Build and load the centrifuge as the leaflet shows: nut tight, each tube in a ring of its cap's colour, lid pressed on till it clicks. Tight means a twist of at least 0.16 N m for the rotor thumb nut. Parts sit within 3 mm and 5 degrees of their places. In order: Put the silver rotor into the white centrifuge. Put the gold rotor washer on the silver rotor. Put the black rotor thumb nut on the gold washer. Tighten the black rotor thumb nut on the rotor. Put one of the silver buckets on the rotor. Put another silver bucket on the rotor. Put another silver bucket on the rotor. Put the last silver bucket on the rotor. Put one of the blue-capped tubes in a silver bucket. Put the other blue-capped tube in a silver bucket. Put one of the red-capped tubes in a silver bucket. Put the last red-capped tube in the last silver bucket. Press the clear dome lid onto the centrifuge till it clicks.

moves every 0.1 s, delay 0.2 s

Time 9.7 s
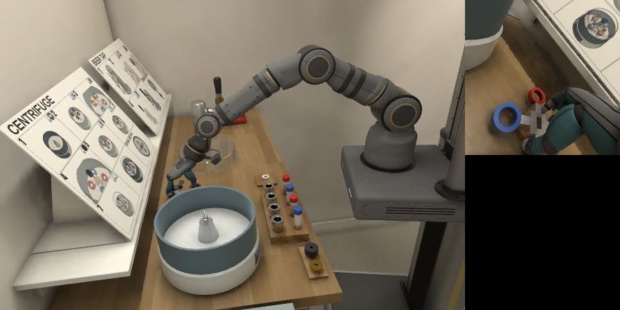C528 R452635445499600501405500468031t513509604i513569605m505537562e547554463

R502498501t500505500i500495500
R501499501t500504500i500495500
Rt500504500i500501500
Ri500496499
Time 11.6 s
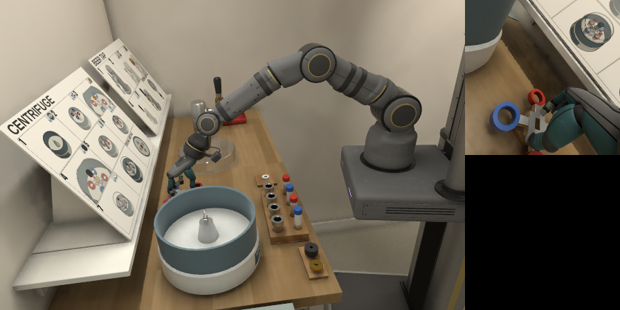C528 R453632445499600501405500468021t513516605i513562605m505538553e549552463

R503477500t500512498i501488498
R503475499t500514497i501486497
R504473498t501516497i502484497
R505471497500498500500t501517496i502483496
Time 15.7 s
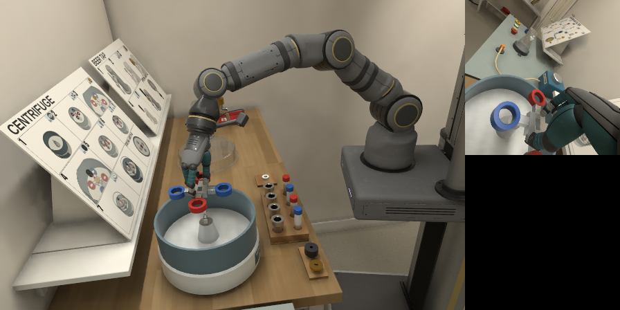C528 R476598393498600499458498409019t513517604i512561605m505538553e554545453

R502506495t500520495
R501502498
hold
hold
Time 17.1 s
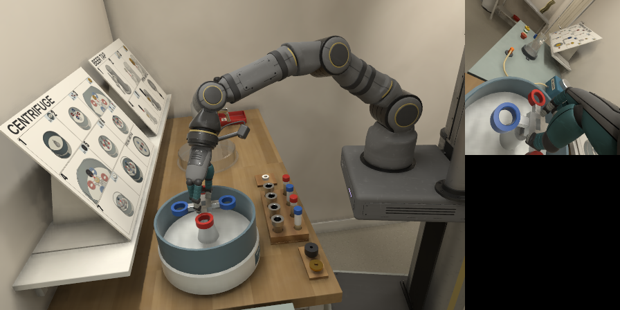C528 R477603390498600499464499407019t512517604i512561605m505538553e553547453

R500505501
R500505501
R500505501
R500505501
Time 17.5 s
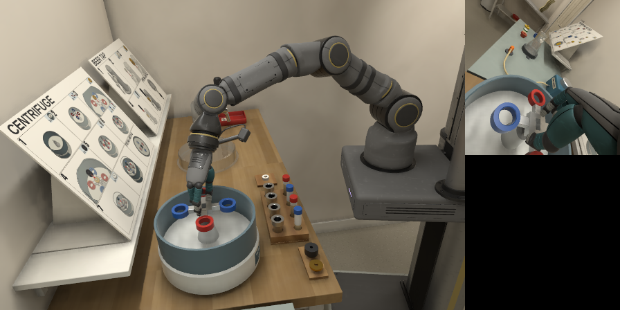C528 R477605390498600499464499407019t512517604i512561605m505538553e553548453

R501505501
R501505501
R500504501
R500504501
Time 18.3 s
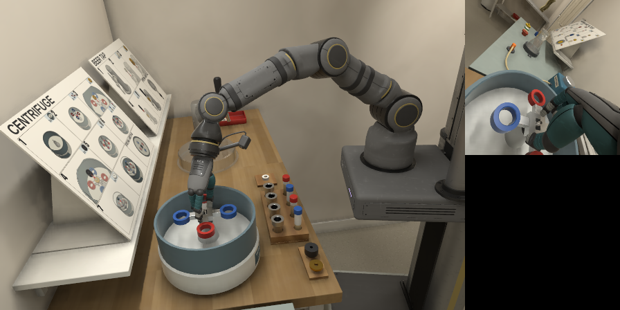C528 R477609390498600499464499407019t512517604i512561605m505538553e552548453

R500504502
R500503501
R500502501
R500501501
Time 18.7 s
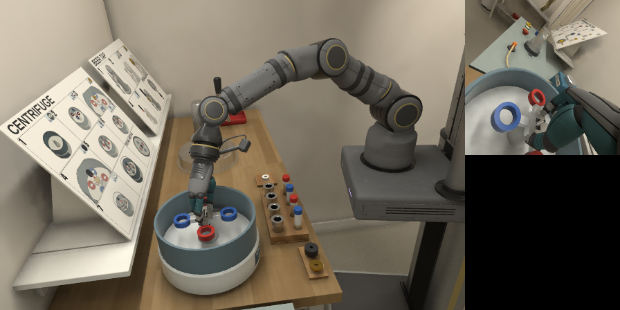C528 R477611390498600499464499407019t512518604i512562605m505538553e552549453

hold
hold
hold
R501500501
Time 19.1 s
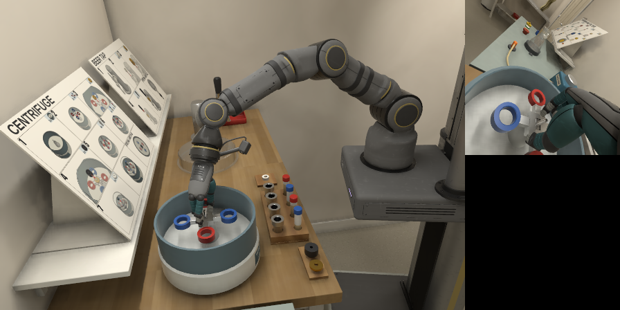C528 R477611390498600499464499407019t512518604i512562605m505538553e552549453

hold
R500501501
hold
R500502501
hold
R500499501
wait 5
R500500501t502517496i503481495
Rt501508499i502491499
Rt500499500i500501500
hold
Rt500499500i500502500
Rt500498500i500502500
Rt500496500i500503500
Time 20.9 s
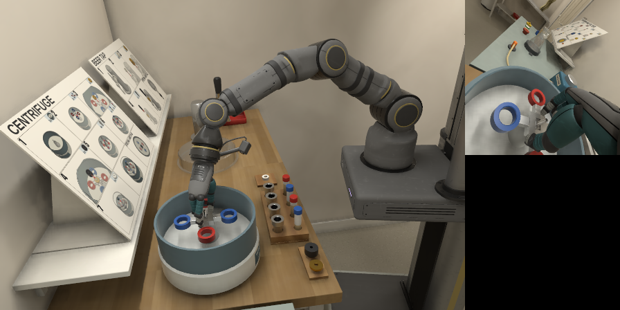C528 R477612390498600499464499407023t512515605i512564606m505538553e552549453

Rt500494500i500505500m500499504
Rm500499506
Rt501498500i501502500m500499506
Ri501500500m500500505
R500496501
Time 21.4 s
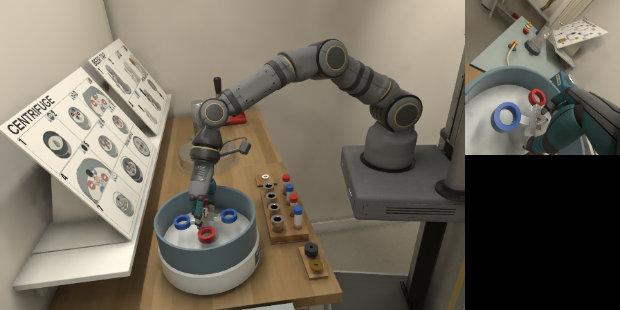C528 R477612390498600499464499407030t512510605i512569606m505537558e552549453

R500491501i500499500m500500502
R500485501
R500481501m500500501
R500479501
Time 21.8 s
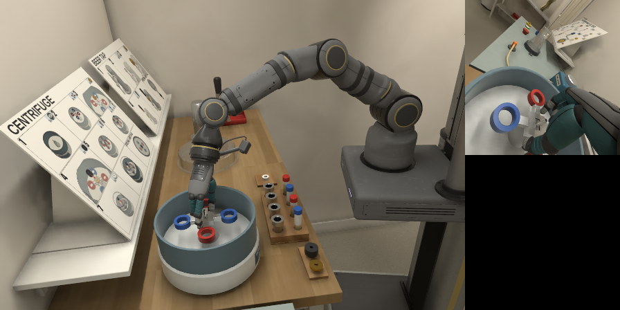C528 R477610390498600499464499407029t513510605i513568606m505536561e552549453

R500479501
R500480501
R500483501
R500488501
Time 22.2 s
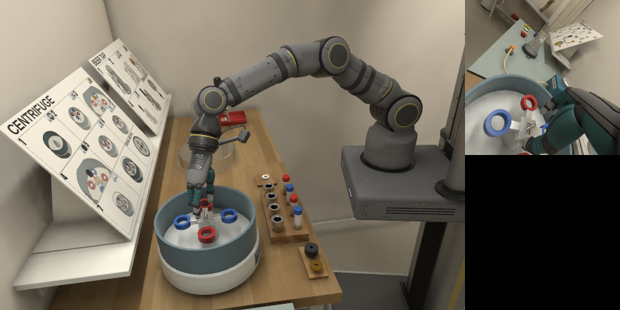C528 R477603390498600499464499407029t513510605i513568606m505536562e553547452

hold
hold
hold
R508497499500503500500
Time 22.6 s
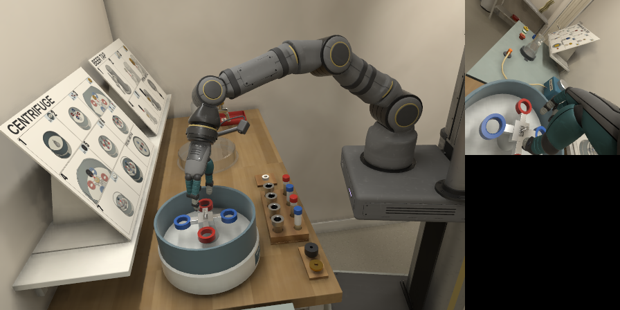C528 R477599390498600499464499407029t513510605i513568606m505536562e553547452

R516496496500505500500t500501500i500499500
R526494493500508500500
R532494490500509500500
R538494488500511500500
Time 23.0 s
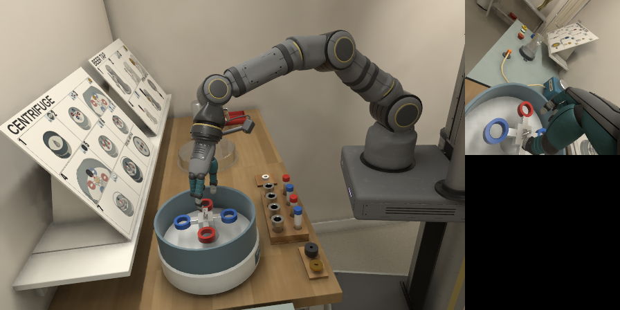C528 R481598388498600499459499409029t513511605i513568606m505536562e558542453

R542495488500512500500i500499500
R544497488500514499500t500501500
R546498488500514499500
R546502487500514499500
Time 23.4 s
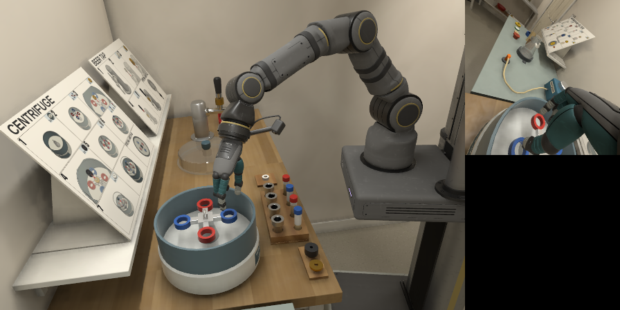C528 R495597384498600500446499416028t513511605i513567606m505536562e570533452

R545506487500514500500i500499500
R544511488500514500500t500501500
R542515489500514499500
R538518491500513499500
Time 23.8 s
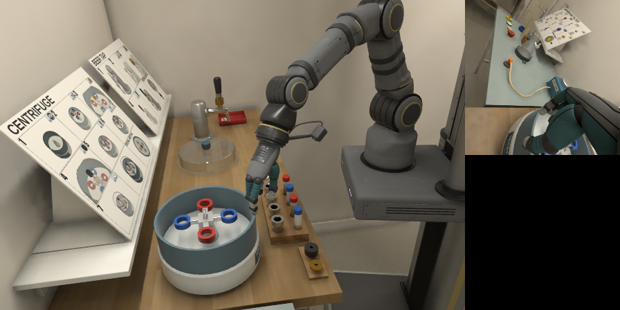C528 R511599379498600500432499426027t513512605i513566606m505536562e583527451

R533519493500511499500
R528518495500509500500
R522515496500507500500
R514509498500505500500
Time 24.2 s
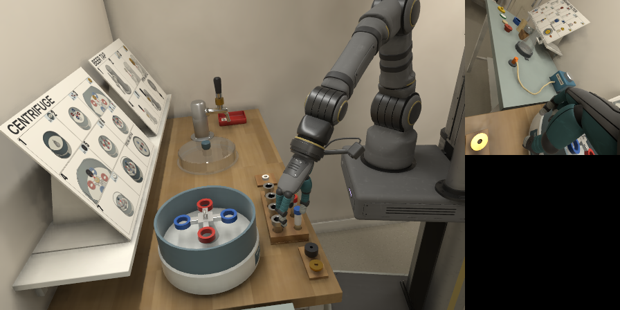C528 R523605375499600500423499436026t513512605i513566606m505536562e589526449

R506504499
hold
hold
hold
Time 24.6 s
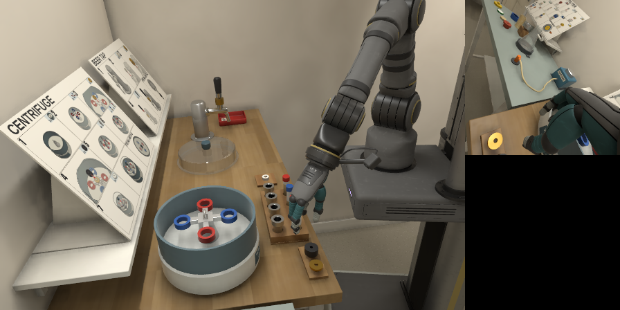C528 R527608375499600500420499440026t513512605i513566606m505536562e590525449

R502506501
R505512501
R508520500
R508524500
R509528500
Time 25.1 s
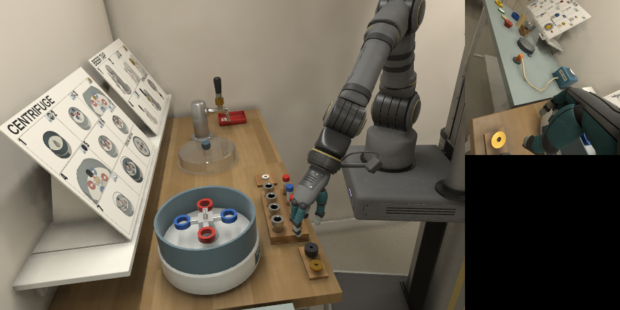C528 R528612374499600500420499440026t513512605i513566606m505536562e590526448

R508531500
R507531500
R506530501
R504525501
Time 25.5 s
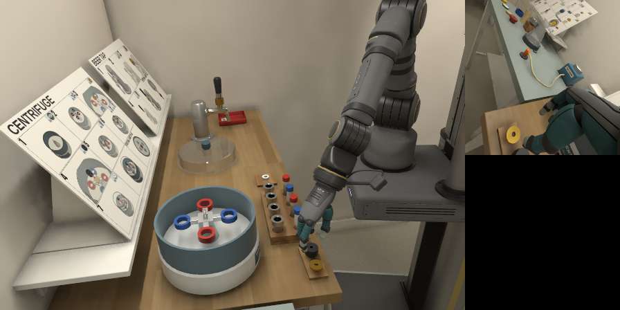C528 R531622374499600500420499440026t513512605i513566606m505536562e589527443

R502520501
R500512501
hold
hold
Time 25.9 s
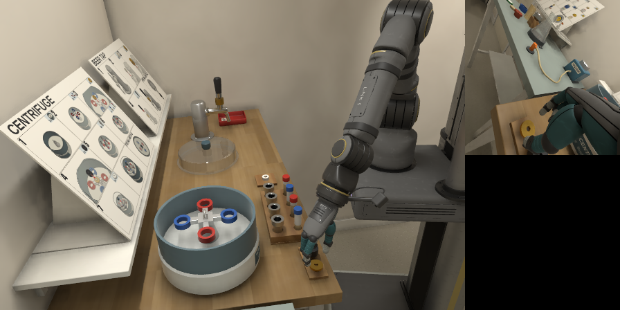C528 R532630374499600500420499440026t513512605i513566606m505536562e590530437

hold
hold
R500502501
R500504501
R500506502
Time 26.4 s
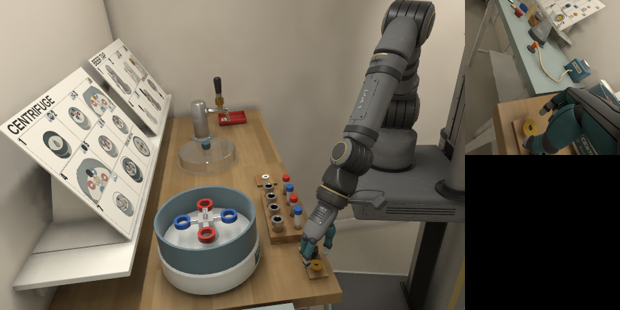C528 R532631374499600500420499440026t513512605i513566606m505536562e590530436

R499507502
R499507502
R499507501
R499506501
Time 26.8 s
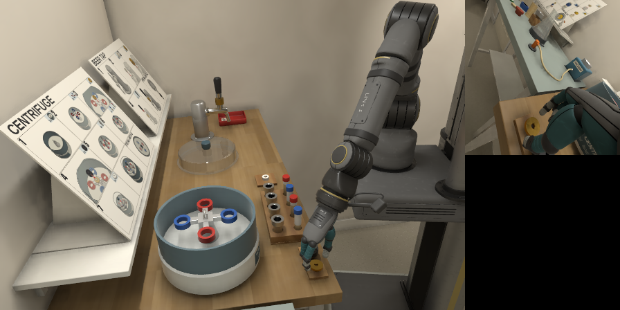C528 R532633374499600500420499440026t513512605i513566606m505536562e591531434

R500505501
R500502501
hold
hold
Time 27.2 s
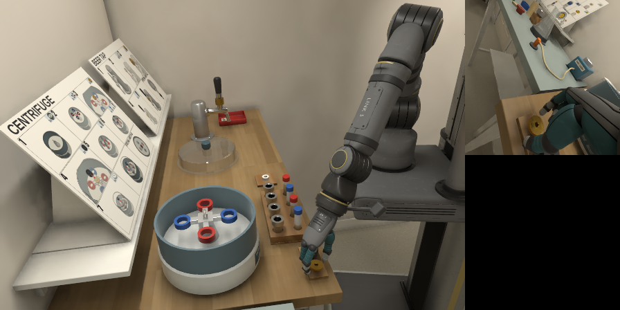C528 R532635374499600500420499440026t513512605i513566606m505536562e592532431

Rt500503500i500496500
Rt500505500i500494500
Ri500494500
Rt500504500i500493500
Rt500504500i500493500
Rt499504500i500493500
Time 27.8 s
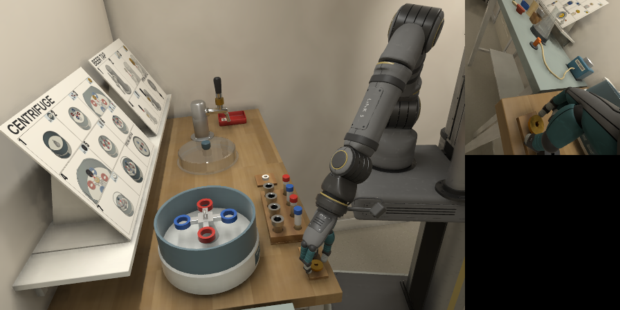C528 R532635374499600500420499440019t513516605i513560606m505536562e592532431

Rt499505500
Rt500504499i501495498
Rt501508498i501491497m500500498
Rt501510498i501489497m500500497
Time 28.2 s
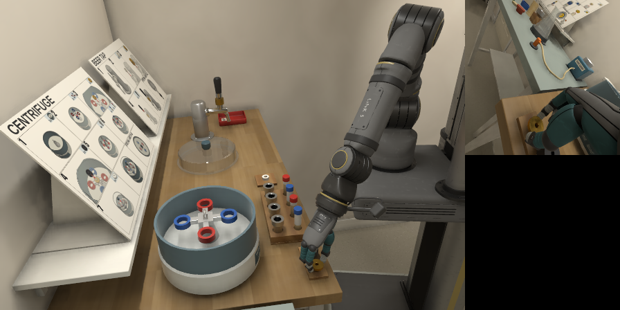C528 R532635374499600500420499440015t512518605i512556606m505536562e592532431

Rt501510498i501490497
Rt501509498i501491498m500500497
Rt501506499i501495499
Rt501505499i501496499m500500497
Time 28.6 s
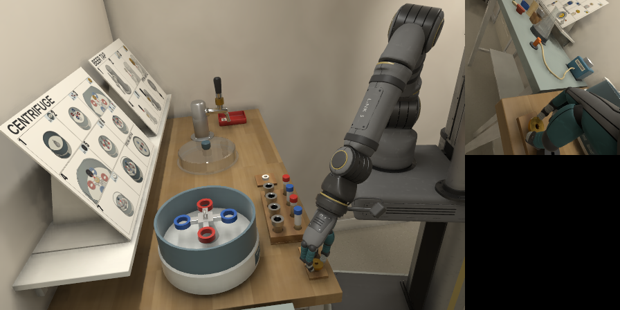C528 R532635374499600500420499440014t513519605i513554605m505537559e592532431

Rt500505499i501495499
hold
hold
hold
